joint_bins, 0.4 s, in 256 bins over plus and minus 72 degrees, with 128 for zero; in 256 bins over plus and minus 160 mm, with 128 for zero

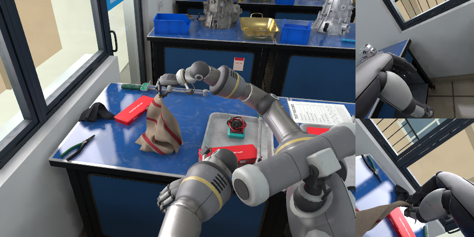R joints 108 79 -40 95 66 -61 8, 756 -503 248, 37 -20 -91, 93 6 37, 0, tips 13 30 105, 20 40 105, 5 41 105, -9 36 47, -18 35 42. L joints 145 10 -88 121 64 -115 137, 617 -54 164, 25 -11 -96, -84 -52 -16, 65, tips 13 -1 105, 18 -79 105, 3 -79 105, -10 -80 102, -23 -82 89. Torso joints 80. Camera 502 497 845, 15 -81 -57, -98 -18 0

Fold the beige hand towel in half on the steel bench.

141 113 127 143 96 100 159 0 128 128 128 128 128 128 128 128 128 128 128 128 128 128 128 137 134 120 136 124 137 151 166 128 124 128 128 131 128 128 132 128 128 133 128 128 133 130 128
